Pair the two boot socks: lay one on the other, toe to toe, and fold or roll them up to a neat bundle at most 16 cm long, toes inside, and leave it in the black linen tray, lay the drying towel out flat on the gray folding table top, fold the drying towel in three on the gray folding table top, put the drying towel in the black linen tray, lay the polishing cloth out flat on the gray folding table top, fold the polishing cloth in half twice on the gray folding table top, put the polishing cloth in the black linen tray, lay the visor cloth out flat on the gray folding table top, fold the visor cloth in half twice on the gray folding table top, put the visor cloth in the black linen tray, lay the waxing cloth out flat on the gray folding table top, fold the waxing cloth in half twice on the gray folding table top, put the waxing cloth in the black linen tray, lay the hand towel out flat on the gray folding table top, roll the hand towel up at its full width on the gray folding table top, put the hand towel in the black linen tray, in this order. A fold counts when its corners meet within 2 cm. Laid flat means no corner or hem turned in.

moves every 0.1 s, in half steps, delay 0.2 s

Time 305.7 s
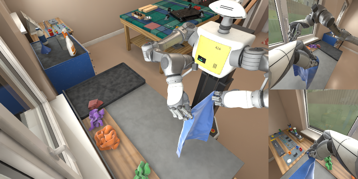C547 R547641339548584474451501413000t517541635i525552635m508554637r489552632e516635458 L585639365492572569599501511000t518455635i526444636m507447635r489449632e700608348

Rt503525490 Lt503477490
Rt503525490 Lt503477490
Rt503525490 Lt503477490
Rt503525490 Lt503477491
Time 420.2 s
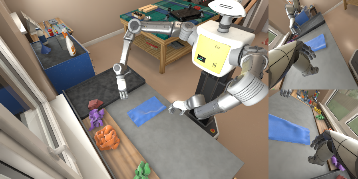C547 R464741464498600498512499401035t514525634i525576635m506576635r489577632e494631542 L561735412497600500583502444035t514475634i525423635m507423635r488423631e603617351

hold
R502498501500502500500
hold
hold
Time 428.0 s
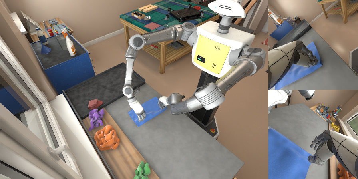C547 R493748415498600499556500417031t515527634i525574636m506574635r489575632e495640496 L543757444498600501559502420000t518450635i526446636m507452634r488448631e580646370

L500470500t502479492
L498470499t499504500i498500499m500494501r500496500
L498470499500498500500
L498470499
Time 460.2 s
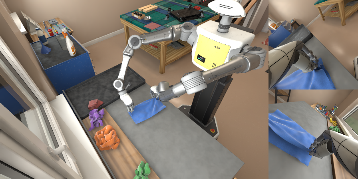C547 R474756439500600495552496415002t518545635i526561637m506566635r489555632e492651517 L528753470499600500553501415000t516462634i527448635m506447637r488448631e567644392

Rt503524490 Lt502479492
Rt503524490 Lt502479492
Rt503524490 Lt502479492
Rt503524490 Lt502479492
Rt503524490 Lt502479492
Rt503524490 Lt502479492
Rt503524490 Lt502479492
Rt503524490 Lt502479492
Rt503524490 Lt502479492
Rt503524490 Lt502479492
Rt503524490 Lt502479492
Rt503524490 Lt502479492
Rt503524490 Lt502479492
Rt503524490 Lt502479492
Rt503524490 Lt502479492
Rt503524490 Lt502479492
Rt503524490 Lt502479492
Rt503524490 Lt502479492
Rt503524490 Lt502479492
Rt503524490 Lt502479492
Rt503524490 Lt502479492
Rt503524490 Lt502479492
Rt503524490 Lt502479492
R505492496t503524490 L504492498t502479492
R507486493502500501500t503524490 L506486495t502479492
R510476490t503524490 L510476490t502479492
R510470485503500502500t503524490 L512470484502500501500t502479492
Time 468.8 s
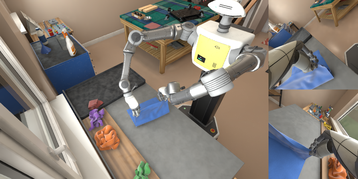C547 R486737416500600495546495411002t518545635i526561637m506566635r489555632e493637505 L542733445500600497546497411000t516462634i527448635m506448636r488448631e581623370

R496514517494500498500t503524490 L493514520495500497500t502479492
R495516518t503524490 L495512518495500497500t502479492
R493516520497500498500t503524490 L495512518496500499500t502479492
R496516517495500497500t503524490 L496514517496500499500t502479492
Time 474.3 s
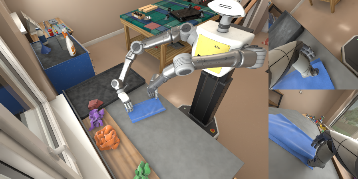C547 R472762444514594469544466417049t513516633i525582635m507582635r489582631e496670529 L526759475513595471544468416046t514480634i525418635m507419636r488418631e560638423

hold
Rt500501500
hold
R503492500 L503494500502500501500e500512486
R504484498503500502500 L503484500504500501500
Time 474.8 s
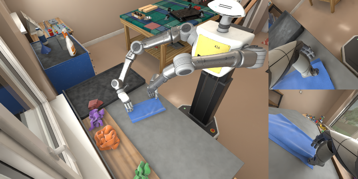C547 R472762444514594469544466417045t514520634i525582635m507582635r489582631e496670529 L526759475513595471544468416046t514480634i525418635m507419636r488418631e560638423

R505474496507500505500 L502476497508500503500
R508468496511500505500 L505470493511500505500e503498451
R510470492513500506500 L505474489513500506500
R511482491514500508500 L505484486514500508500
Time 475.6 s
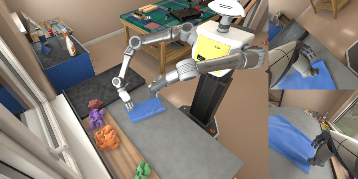C547 R473756443507598481545480413045t514520634i525582635m507582635r489582631e494659528 L526753472507598483546482413046t514480634i525418635m507419636r488418631e562638407

R524496476514500508500 L511498464514500508500
R526496474514500508500 L510498461514498508500
R526498477513500506500 L511500464513500506500
R522496479511500505500 L509500470509500504500
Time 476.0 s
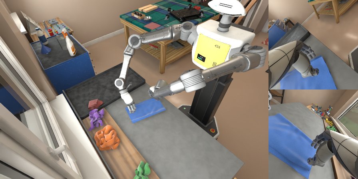C547 R477756439502600491546491412045t514520634i525582635m507582635r489582631e493653523 L528753466501600493546493412046t514480634i525418635m507419636r488418631e567643392

R515496486507500505500 L505498482506500502500
L505498493
R504498501
hold
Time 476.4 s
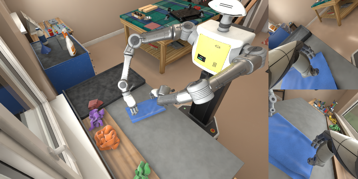C547 R480756435498600499546500411045t514520634i525582635m507582635r489582631e492649517 L529753460498600501547501412046t514480634i525418635m507419636r488418631e573650381

L503498500
R502498501 L502500497
R498502503500502500500 L505502496502502501500
R493506507500506500500 L506506495502506501500
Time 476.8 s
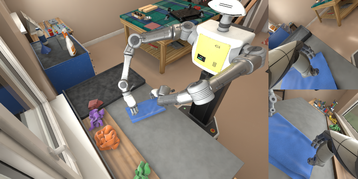C547 R481756436497600499546500411045t514520634i525582635m507582635r489582631e492649517 L529753460498600501546501411046t514480634i525418635m507419636r488418631e574650380

R490510510500508500500 L505510493500508500500
R490512510500510500500 L505512493500510500500
R494514508500510500500 L505516496500510500500
R499518504500508500500 L504518498500508500500
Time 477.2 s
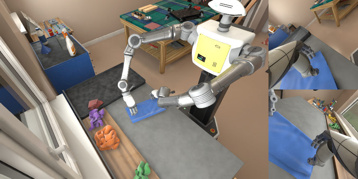C547 R479757437498600499543500410045t514520634i525582635m507582635r489582631e492650518 L529754459498600501543502410046t514480634i525418635m507419636r488418631e576654378

R502518501 L503520500
R503516500 L504518501
R503514500 L503514500
R503508500 L503508500
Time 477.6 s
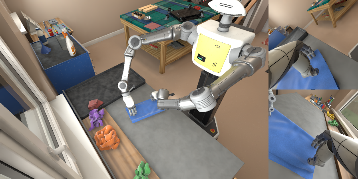C547 R478761438498600499538500407045t514520634i525582635m507582635r489582631e493653519 L530758458498600501538502408046t514480634i525418635m507419636r488418631e578661377

hold
L502498501
hold
L503498500
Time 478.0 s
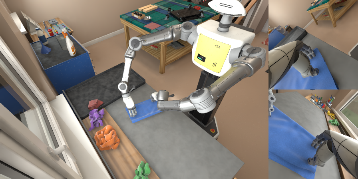C547 R478764438498600499538500407045t514520634i525582635m507582635r489582631e493655518 L530761458498600501538502408046t514480634i525418635m507419636r488418631e578663377

hold
R503500500 L503500500
R503502500 L503502500
R503504500 L503502500
R503504500 L503504500
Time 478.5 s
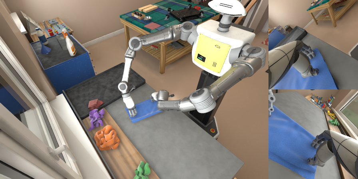C547 R478764438498600499538500407045t514520634i525582635m507582635r489582631e493656518 L530761458498600501538502408046t514480634i525418635m507419636r488418631e578663378

hold
R503504500 L503502500i500500501
Lm500499500
R503504502 Lt500499501
Rt500501500 L503504500
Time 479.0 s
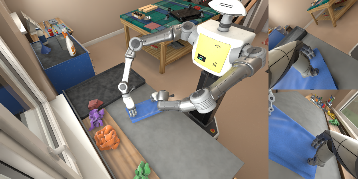C547 R478764438498600499538500407046t513519634i525582635m507581635r489582631e493656518 L530761458498600502538502408046t513481634i525419635m507419635r488418631e579664378

Rm500501501
hold
Lt500500499
Rt500501500
Li500499500
L504502498502500501500t500499500
hold
L503504500i501499500
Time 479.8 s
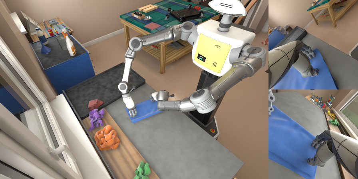C547 R478764438498600499538500407045t513520634i525582635m507581635r489582631e493656518 L530761458498600502538503408046t513481634i525419636m507418635r488418631e579664378

hold
hold
Li500499500
Rt500501500m499501500
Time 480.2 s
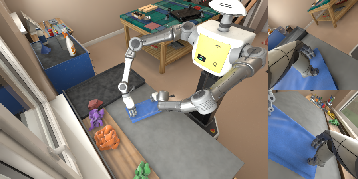C547 R478764438498600499538500407045t513520634i525582635m507581635r489582631e493656518 L530761458498600503538504408046t514480634i525418635m507418635r488418631e579665377

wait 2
R502502501t501504500i500497500m500497500r500496500 Lt500497500i500503500m500504500r500504500
R502504504t501507500i500494500m501493500r500493500 L502502504t501494500i500507500m500507500r500507500
R502504504t502510500i500491500m501490500r500490500 Lt502490500i500510500m500510500r500510500
R501504506t502511500i500489500m500489500 L502504504t502489500i500512500m500511500
R501504506t500504499i500499500m499500500 L502504504t501491500i500505500m500505500r500505500
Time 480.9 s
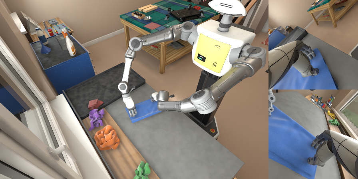C547 R478764438498600499538500407041t514522634i525579635m506579635r489579632e493656518 L530761458498600503538503408042t514479634i525420635m507421635r488421631e579665377

R503504507t501509498i500497499m500499499r500496500 L502504504t501497500i499506500m500504500r500504500
Rt501511497i500496498m500498499r500495500 L502504504t501496500
R502502504t501510498i500494499 L502502504t500497499i499503499m500502499r500505500
R501502506t500506499 L502504504t501491498i499505499m500503499r500506500
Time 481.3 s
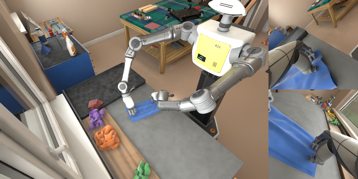C547 R477764439498600499538500407027t515529634i525572635m506573635r489571632e493656519 L529761459498600503538504408024t515470634i525429636m507430635r488429631e579665378

R500502507t499503500 L502504504t501490497i500506498m500504499r500506500
R501504506t499502500m500498500r500499500 L502502504t501491498i500505499
R501504506t499502500i500499500 L502502504t500495499
R503504507t499501500i500498500m500498500r500498500 L501502506t500497500
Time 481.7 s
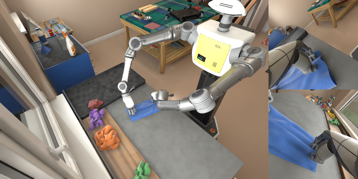C547 R477764440498600499538500407014t517538632i525567634m506571634r489567631e493656519 L529761460498600503538503408014t516464633i524434635m507434635r488436632e578665379

R501504508t499502500m500498500 L501502506t499498500m500501500r500501500
Rt499501500m500497500r500498500 Lt499500500
Rt499502500i500498500 L502502504r500502500
Rt499502500r500498500 Lt499501501i500499501
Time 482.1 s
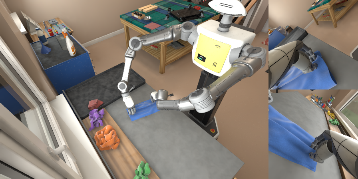C547 R477764440498600499538500407011t517540632i525565634m507569634r489566632e493656520 L528761461498600503538503408010t517462633i525436634m507436634r488438631e578665379

Rt499502499m500497500 Lt499501501m500500501
Rt499501500r500498500 Lt499501501i500498501
Rt499499500 L504504501i500499501r500501500
Rt499498501i500500501m500499500 Lm500501500r500502500
Rt499497501
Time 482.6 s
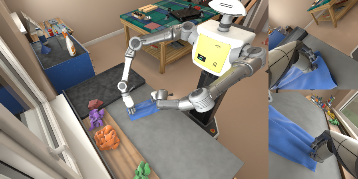C547 R477764441498600499538499407010t517540632i525564634m507567634r489563632e493656520 L528761461498600503538503408011t516464634i524436635m507436635r488440631e577665380

Rt499497501i500501500 Li501500500
Ri500501500m500499501r500499500 Lm500501500r500501500
hold
Rt499497501
hold
Ri500501500
Rr500499500
R502504504t499497500m499500500r500501500 Li500498501r500499500
R501506506t499494501i500504501m500503501r500505500 L503504502t499504500i500495501m500496500r500493500
R500506507t499491501i500507501m500506501r500509500 L502504504t499507500i500491501m500491500r500492499
R500504507t498491501i500508500m500506500r500509499 L501504506t499508500i500490500m500490500r500488500
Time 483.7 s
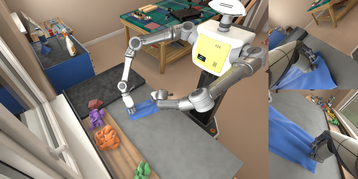C547 R477764441498600499538499407013t516537633i525566635m507567635r489562632e493656520 L528761461497600503538503408011t516464634i525437635m507437635r488442632e577665380

R501506508t499492501i500507500m500506500r500508500 L501504506t499507500i500489500r500490500
R503506507t499493500i500505500 L501504506t499506500i500491500r500492500
R501504506t499493501m500504501 Li500492501
Rt499493501 Lt499504501
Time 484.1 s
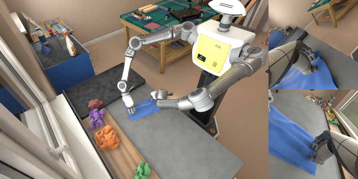C547 R476764442498600499538500407025t515531634i525573635m506572635r489572631e493656521 L528761463498600503538503408025t515470634i525430634m507427635r488429631e577665381

R503504502t499494501 Lt500501500i500495501r500501500
Rt500501500i500499500m500501500r500497500 Lt500495500i500500501m500501500r500504500
Rt500507499i500496500m500499500r500496500 Lt501490498i500503499m500503499
Rt501509498i500496499m500498500 Lt501490498
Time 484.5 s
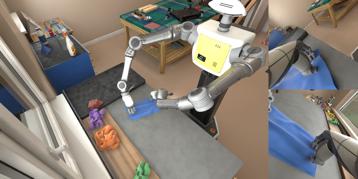C547 R476764442498600499538500407031t515527634i525575635m506575635r489574632e493656521 L528761463498600503538503408031t515473634i524425635m507426635r488426631e577665381

R503506502t500505499i500499499m500500501r500501500 L502504501t500497499i500501500m500499500r500499500
R502504504t499496500i500504500m500504500r500506500 L502502504t498507501i500496501m500495501r500494500
R503504507t498489501i500508501m500506501r500509500 L502502504t498513502i500494502m500492501r500491500
R503504507t498488501m500506501 L501502506t498513501i501493501m500493500r500492500
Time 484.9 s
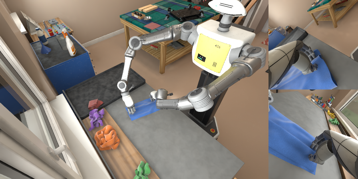C547 R476764442498600499538500407023t516533633i525572634m506573634r489571632e493656521 L528762463498600503538504408020t516464632i524427634m507429634r488429631e577665381

R503504507t498489501i500505500m500505501 L501502506t498511501i501493501m500494500
R501504506t498491501i501504500m500505501 L501504506t499508501i501493501m500498501
Lt499506501i500494501m500500501
Li500494501
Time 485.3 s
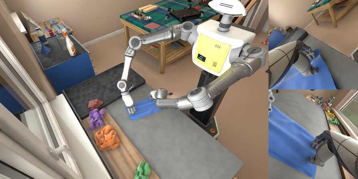C547 R476764443498600499538500407038t514524633i524578635m506578635r489580632e493656522 L527761464498600503538503408039t514477634i525423635m507420635r488420631e576665382

Ri500499500m500503501 Li500494501
Rt500498500i499500500r500499500
Rt500505500i499498500m500500501r500496500 Lm500500499
Rt501510499i499496500m500498500
R502498504t501514498i500494499m500497500 L503498500t500502500
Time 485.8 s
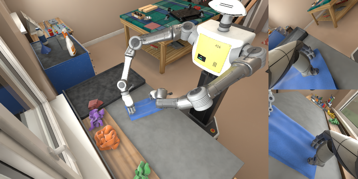C547 R475764444498600499538500407042t514521634i525580635m506580635r489580632e493656522 L527761464498600503538503408043t514480634i525421636m507420636r488420631e576665382

R502490504t501511498r500498500 L503488500i501495500
R502478501t500504500i500497500m500497500r500497500 L503476500
R503464500t498491502i500503501m500500501r499500500 L502464501t500498500i500501500m500500501
R506464499t498488502i500505501m500503501r500506500 L503466500t501497500i500504500
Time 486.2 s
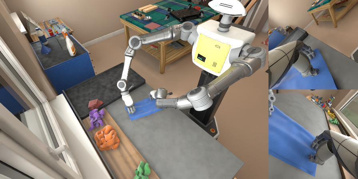C547 R475764444498600499538500407027t516533632i524575634m506577635r489576632e493655523 L527761464498600503538503408046t513481634i525417636m507420635r488420631e576664382

R503502500m500503500 L506502499
hold
L503510500
hold
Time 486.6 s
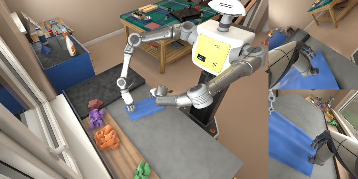C547 R475759444498600499538500407039t514523634i524578635m506579636r489579632e492652523 L527756464497600502538503408043t514479634i525419636m507420636r488419631e575659381

R504496501
Rt500503500i500499500m500499500r500498500 Lt500498500i499502500m500502500r500501500
R502496504t501506500i500496500m500496500r500494500 L502498504t501495500i499506500m500506500r500504500
R500494507t501506500 L499498509t501495500i500506500
